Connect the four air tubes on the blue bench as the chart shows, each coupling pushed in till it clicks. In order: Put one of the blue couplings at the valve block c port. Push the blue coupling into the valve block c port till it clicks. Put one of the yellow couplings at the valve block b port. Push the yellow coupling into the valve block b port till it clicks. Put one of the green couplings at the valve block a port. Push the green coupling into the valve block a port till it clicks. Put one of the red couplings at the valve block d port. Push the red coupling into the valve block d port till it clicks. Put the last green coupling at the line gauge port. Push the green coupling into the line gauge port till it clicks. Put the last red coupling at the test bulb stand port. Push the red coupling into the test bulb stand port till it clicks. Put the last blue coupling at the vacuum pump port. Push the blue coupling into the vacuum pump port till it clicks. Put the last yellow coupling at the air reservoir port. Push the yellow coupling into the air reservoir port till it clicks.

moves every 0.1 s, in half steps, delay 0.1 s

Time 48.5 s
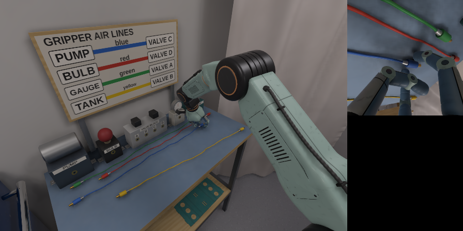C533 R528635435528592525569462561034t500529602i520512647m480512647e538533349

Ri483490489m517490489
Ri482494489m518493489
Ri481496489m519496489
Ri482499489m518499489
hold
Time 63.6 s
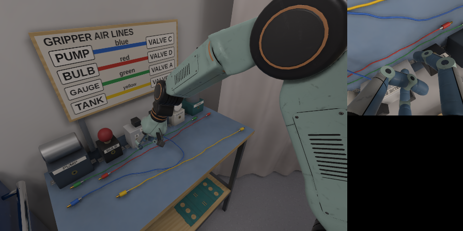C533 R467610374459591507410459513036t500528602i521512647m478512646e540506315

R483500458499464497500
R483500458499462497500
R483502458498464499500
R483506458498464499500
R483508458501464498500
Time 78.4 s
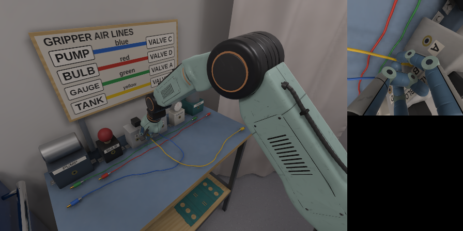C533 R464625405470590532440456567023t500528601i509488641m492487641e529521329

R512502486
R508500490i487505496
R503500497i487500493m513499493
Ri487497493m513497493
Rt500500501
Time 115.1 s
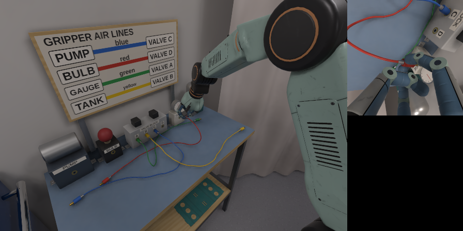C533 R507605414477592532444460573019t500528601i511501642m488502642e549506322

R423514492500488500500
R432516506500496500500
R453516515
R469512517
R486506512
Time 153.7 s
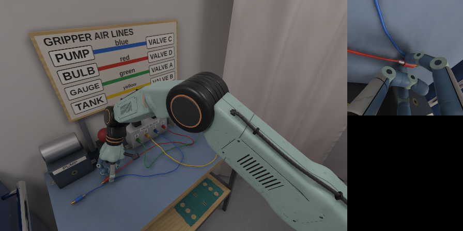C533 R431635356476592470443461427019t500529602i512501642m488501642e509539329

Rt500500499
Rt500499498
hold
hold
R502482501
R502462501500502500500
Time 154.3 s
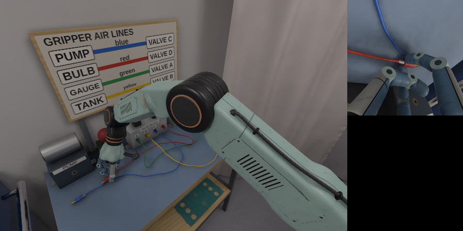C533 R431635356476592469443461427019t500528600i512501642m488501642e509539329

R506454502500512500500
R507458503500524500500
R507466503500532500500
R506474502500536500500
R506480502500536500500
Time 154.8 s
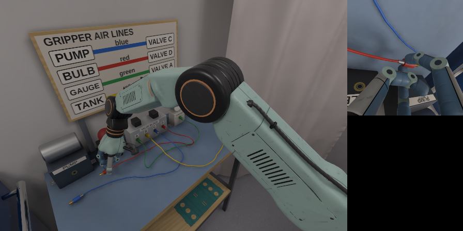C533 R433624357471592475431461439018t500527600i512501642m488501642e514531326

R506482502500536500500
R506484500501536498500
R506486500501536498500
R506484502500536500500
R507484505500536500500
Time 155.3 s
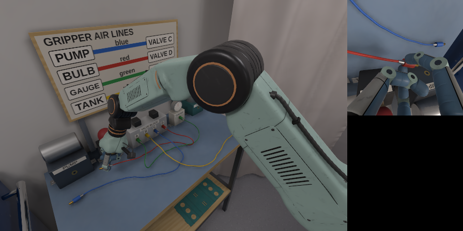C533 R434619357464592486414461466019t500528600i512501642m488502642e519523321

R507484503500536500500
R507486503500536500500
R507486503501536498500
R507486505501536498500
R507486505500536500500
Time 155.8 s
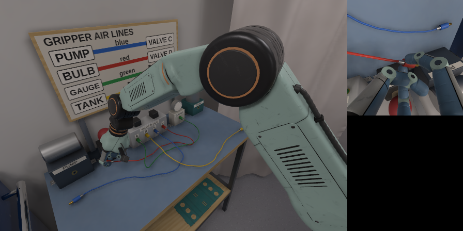C533 R436615359461592499408461497018t500527601i512501642m488502642e523517317

R507486505500536500500
R507486505500538500500
R507486505500536500500
R508488508501536498500
R507488509501538498500
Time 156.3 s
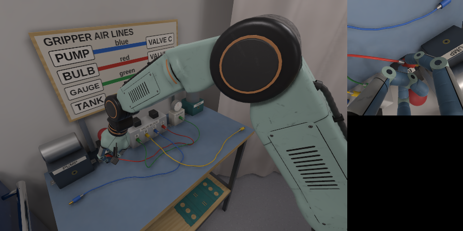C533 R438612361463592512412461529019t500528600i512501642m488502642e526513313

R507488509500538500500
R507490509500536500500
R506492511501536498500
R505492515501536498500
R502492520500532500500
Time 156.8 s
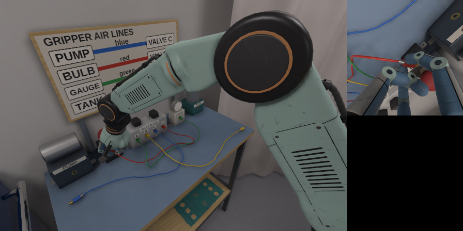C533 R440609364470592524427462556018t500527601i512501642m488502642e527512311

R500496522500526500500
R494502526500518500500
R488506523500510500500
R491504516
hold
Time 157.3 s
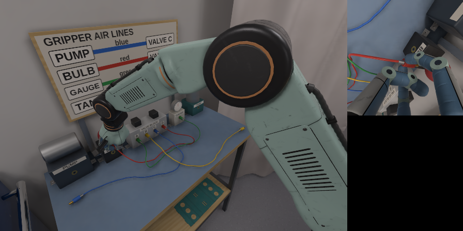C533 R439609370474592528438462569019t500528600i512501642m488502642e524515313

hold
hold
R500526500500502500500
R499552497498502499500
R496566498497502497500
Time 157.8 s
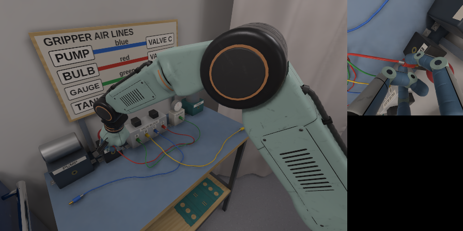C533 R439612370475592528439462569018t500527600i512501642m488502642e523516313

R495564502
R491550507498502499500
R488530512
R488512514
R488504512
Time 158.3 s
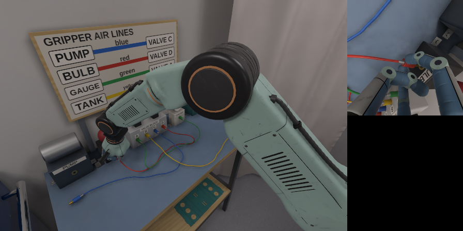C533 R436625372476593527439464571019t500528600i512501642m488502642e516523317

R489500511
R491500511
R490500513
R489500511
R486500512
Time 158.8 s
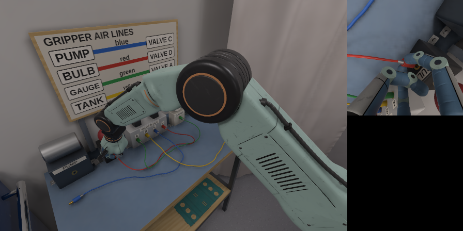C533 R434625375476593527439464571018t500527601i512500642m488500641e514526319

R488500514
R491502511
hold
R500500500
R504500495
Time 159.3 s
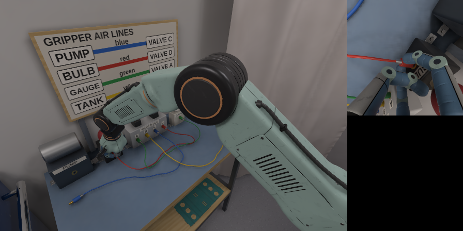C533 R433625376476593527439464571019t500528600i512497640m488498640e513527320

R502500494
hold
hold
hold
Ri501503498m499503498
Ri508505499m492505499
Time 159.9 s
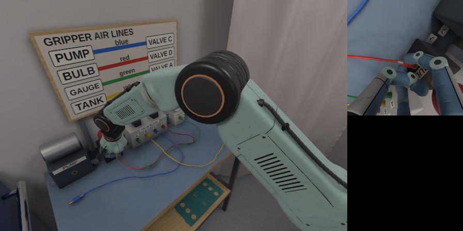C533 R433625376476593527439464571018t500527600i512500641m488500641e514526319

Ri508505499
Ri508504498m492504498
Ri506506503m494506503
Rt500501501i501505505m499505505
Ri496503504m504502504
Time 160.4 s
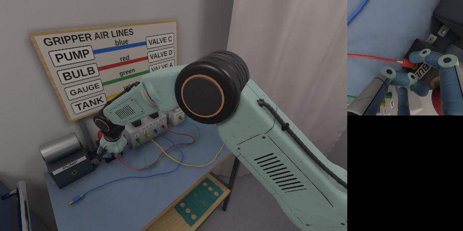C533 R433625375476593527439464571031t500528600i520506640m479506640e514526319

Rt500501502i496502503m504501503
Rt500500501i498501502m502501502
Ri500501502
hold
Rm501500501
R503502499502500501500
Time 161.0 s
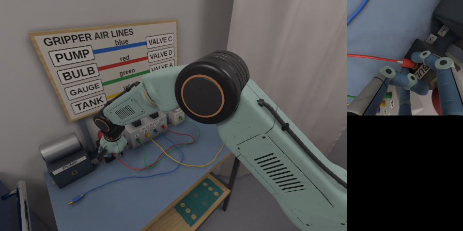C533 R433625375476593527439464571032t500528602i519510646m481510646e514526319

R509502493506500502500
R515504485508498506500
R516502483511498509500
R515504485510498508500
R508502490
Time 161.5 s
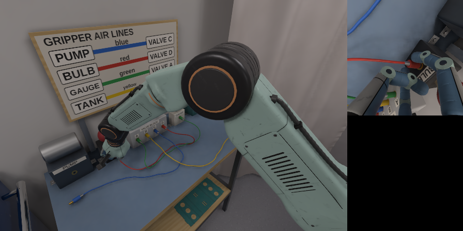C533 R436626373471590533440456567031t500528602i519510646m482510647e516523317

hold
hold
hold
R501500498i492496500m508495500
Ri489494499m511494498
Ri489494498m512493497
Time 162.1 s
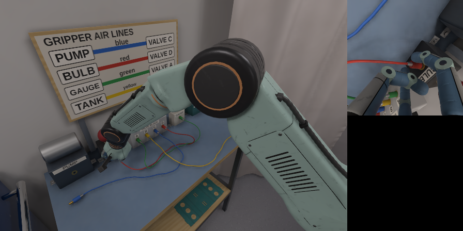C533 R436626372470589534441455567029t500528602i517510646m483510647e517521316

Ri489494496m511494496
Ri488493495m511494495
Ri486493493m514493493
Ri487495494m513495494
Rt500500499
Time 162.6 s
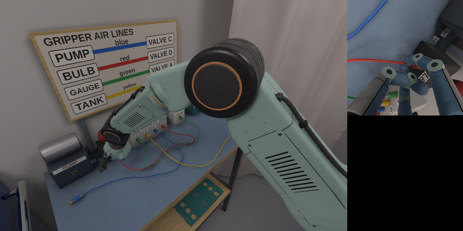C533 R436626372470589534441455567016t500528602i509503646m491503646e517521316

Rt500500498
hold
hold
R495496507
R490494513
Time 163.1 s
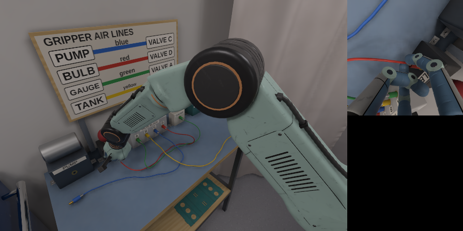C533 R436626372470589534441455567015t500528600i509502646m492502646e517521316

R487494516
R486498518
R483498519
R483498519
R483498521i487506497m512506497
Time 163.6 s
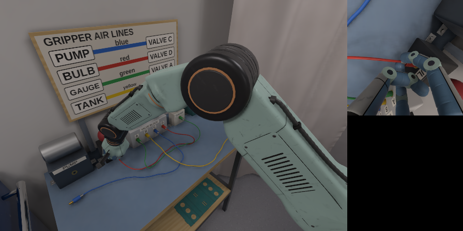C533 R434625375471590534440456567018t500528600i510493643m492492643e516523317

R483500521i488509498m512509498
R483498521i487509497m512508497
R484496517
R486498518t500500501
R486498518
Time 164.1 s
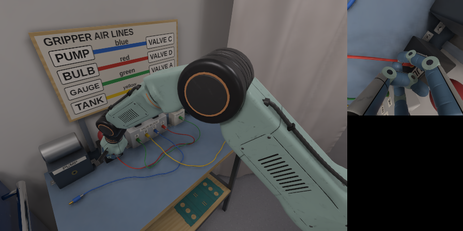C533 R432625377471590533440456567023t500528600i509488641m492488641e515525318

R486500518
R487502516
hold
R486502512
R496500505
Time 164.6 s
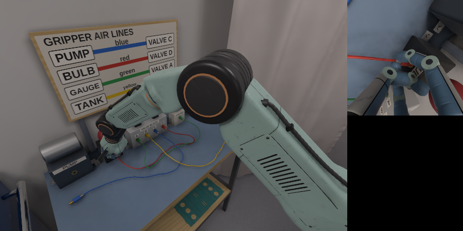C533 R432625377471590533440456567025t500528601i510486640m492486640e514526319

R506500496
R511500489
R512502486
R508502490
R503500497
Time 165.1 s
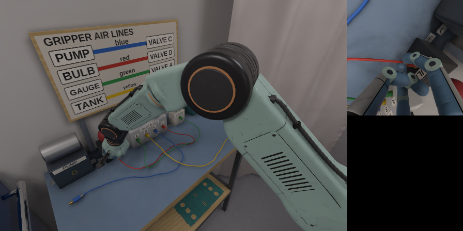C533 R434625374470589534441455567015t500528601i509498645m492498645e516523317

Rt500500501i487499494m513498494
hold
Ri505504500m494504500
Ri508505500m492505500
Rt500500499i508505500m492505500
Rt500500498i508505499m492505499
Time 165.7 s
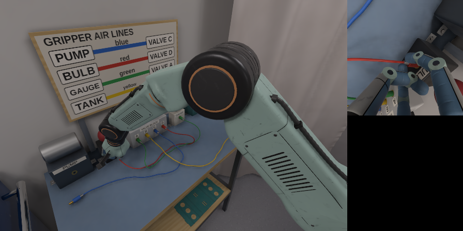C533 R434625374470589534441455567021t500528602i514502645m487502645e516523317

Ri509508501m491508501
Ri505507501m494508501
Rt500500501i502506502m497506502
hold
Rt500500502
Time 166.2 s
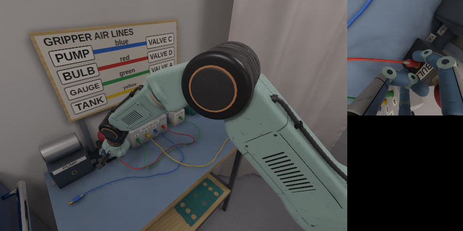C533 R434625374470589534441455567036t500528601i522511646m478511646e516522317

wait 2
R503482493
R504462480500498500500
R499452467500486500500
R491456459500474500500
R486468460498468499500
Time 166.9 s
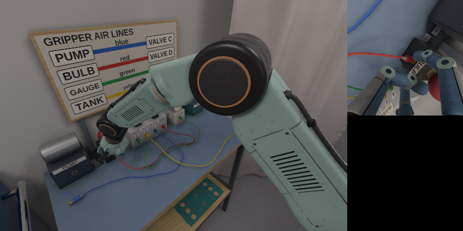C533 R435619370469589533438455564036t500528602i522512647m478512647e520518314

R487480469498464499500
R487488475498462499500
R488492478498460499500
R488492478498460499500
R487492479498462499500
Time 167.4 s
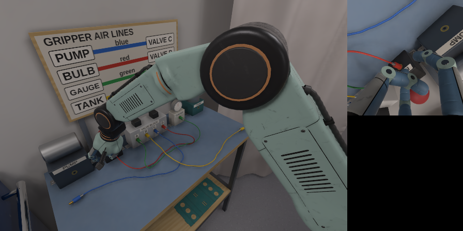C533 R431613361461590520420456540036t500528602i522512647m478512647e523515312

R485494479499462497500
R485498479499462497500
R486500477500462500500
R486500477500460500500
R483498478498460499500
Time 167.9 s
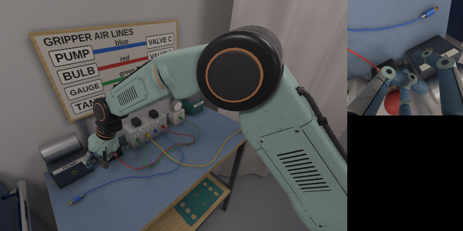C533 R427612355458590505410457509036t500528603i522512647m478512647e521517314

R482500480499462497500
R482502480501462498500
R485502479500462500500
R485504479500460500500
R483504478500460500500
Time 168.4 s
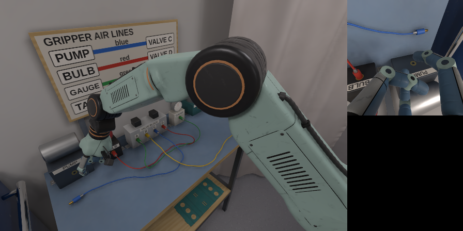C533 R423612349460591490412459476036t500528602i522512647m478512647e517521316

R483506478499462497500
R482508480499464497500
R481512479500462500500
R480514476500464500500
R479520472501468498500
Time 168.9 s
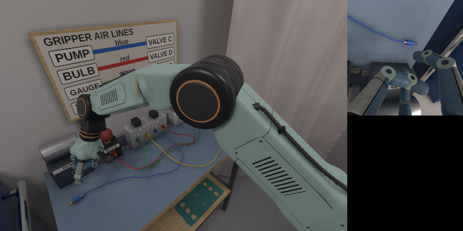C533 R418614342468592477426460446036t500528602i522512647m478512647e511529318

R477528471500474500500
R481534477500484500500
R490534487
R496520494
R499506497
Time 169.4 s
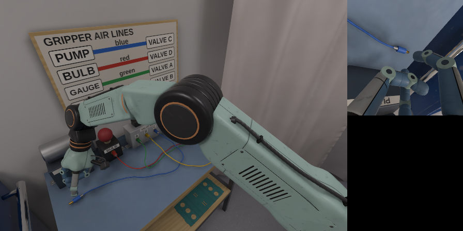C533 R414622336474592472437461432036t500528602i522512647m478512647e504537318

hold
hold
R495514507
R494530510500502500500
R496538509
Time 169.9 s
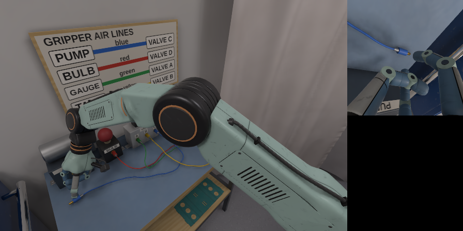C533 R413624336473592472437461433036t500528603i522512647m478512647e504538318

R498538506499502502500
R499534502
R500528500
R500520500
R500514500
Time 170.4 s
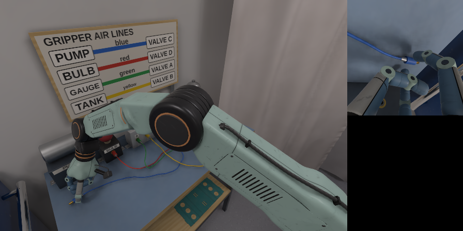C533 R412633337473592471437460434036t500528602i522512647m478512647e501542320

R500508500
hold
hold
Ri492496500m509495500
Ri484491494m516491493
Ri482490491m518490491
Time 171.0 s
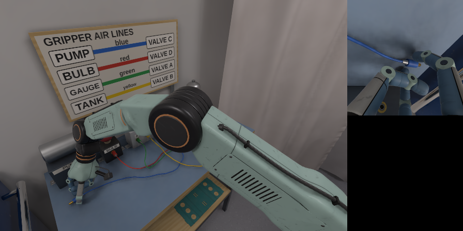C533 R412635337472592471437460434031t500528602i518510647m482510647e501543320

Ri483490490m517491490
Ri483493489m518493489
Ri481496489m519496489
Rm519498489
Ri481499489
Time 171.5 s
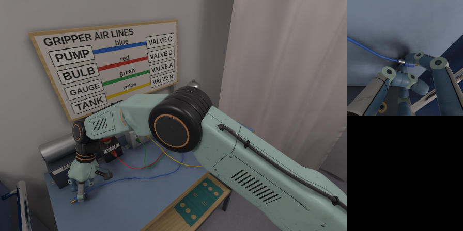C533 R412635337472592471437460434019t500528603i512502643m489501642e501543320

Rt500500498
hold
hold
hold
R500482500
R502462501500504500500
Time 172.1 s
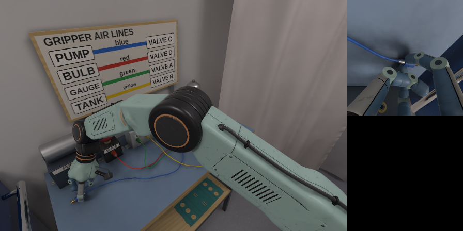C533 R412635337472592471437460434019t500528601i512502643m489501642e501543320

R502456501500516500500
R503462499501526498500
R501470498501534498500
R501478498500536500500
R503482499500536500500
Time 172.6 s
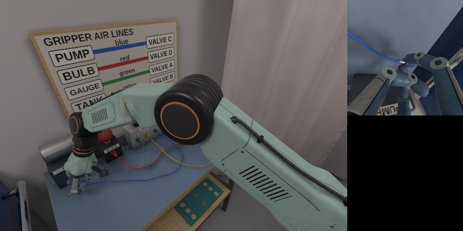C533 R413625338468592477426461446019t500528601i512502643m489501642e505535317

R503482499502538501500
R501484498502538501500
R501484498501536498500
R501484498501536498500
R503484499500536500500
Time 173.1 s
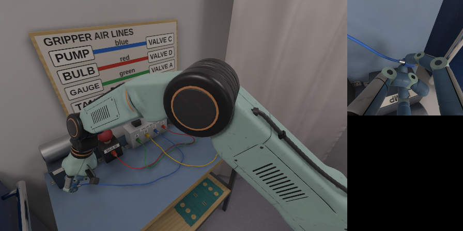C533 R413620337462592490412461474019t500528601i512502643m489501642e509528313

R502482501500538500500
R502484501500538500500
R501484498501538498500
R501486498501536498500
R500484500500536500500
